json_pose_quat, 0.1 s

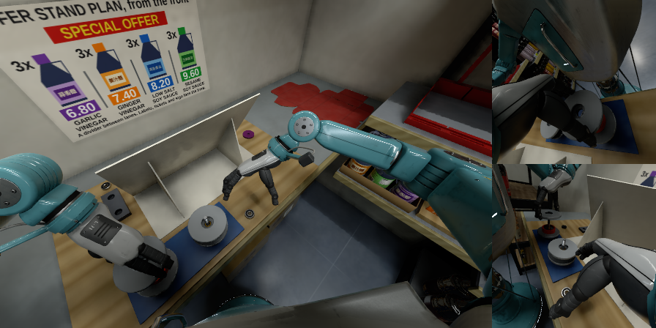R 363 -63 114, -45 13 -88, 29 96 0, 96, tips 15 -17 121, 21 111 121, 4 111 123. L 250 179 137, -3 1 -100, 45 89 0, 93, tips 16 8 124, 21 -100 126, 4 -100 125. Base. Camera 130 -13 526, 65 -11 -75, -16 -99 0
{"right": {"position": [0.363, -0.063, 0.114], "rotation": [0.241, -0.142, -0.960, -0.034], "gripper": 0.096, "thumb": [0.015, -0.017, 0.121], "index": [0.021, 0.111, 0.121], "middle": [0.004, 0.111, 0.123]}, "left": {"position": [0.250, 0.179, 0.137], "rotation": [0.017, -0.229, -0.973, -0.002], "gripper": 0.093, "thumb": [0.016, 0.008, 0.124], "index": [0.021, -0.100, 0.126], "middle": [0.004, -0.100, 0.125]}, "base": [0.000, 0.000, 0.000]}

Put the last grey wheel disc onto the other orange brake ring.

{"right": {"thumb": [0.015, -0.018, 0.120], "middle": [0.004, 0.112, 0.122]}, "left": {"position": [0.250, 0.179, 0.130], "rotation": [0.019, -0.229, -0.973, -0.004], "gripper": 0.078, "thumb": [0.016, -0.006, 0.127], "index": [0.020, -0.093, 0.128], "middle": [0.005, -0.094, 0.125]}}
